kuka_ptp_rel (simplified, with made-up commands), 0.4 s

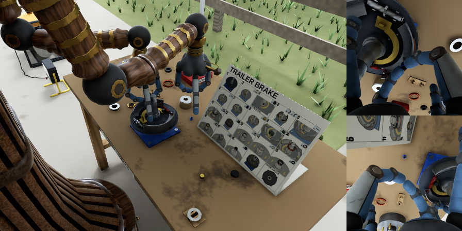R joints 17 12 -34 88 6 -98 -129, 606 -139 154, 0 0 -100, -83 55 0, 0, tips 0 -10 167, 132 0 169, 0 10 163, -132 0 169. L joints -8 -1 -27 95 0 -94 15, 442 -25 111, 0 0 -100, -94 35 0, 8, tips 0 14 162, 116 0 177, 1 -14 162, -116 0 177. Torso joints 674. Base. Camera 22 -794 797, 45 60 -66, 81 -59 0

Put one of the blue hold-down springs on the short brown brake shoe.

R: GRIP(0.5)
R: SET_index({index_x -6.8, index_y 0.0, index_z 3.8})
R: SET_middle({middle_x 0.0, middle_y -1.5, middle_z 0.1})
R: SET_ring({ring_x 6.9, ring_y 0.0, ring_z 3.9})
L: PTP_REL {A1 0.04, A2 0.13, A3 0.08, A4 -0.62, A5 0.06, A6 0.50, A7 -0.11}
L: GRIP(0.0)
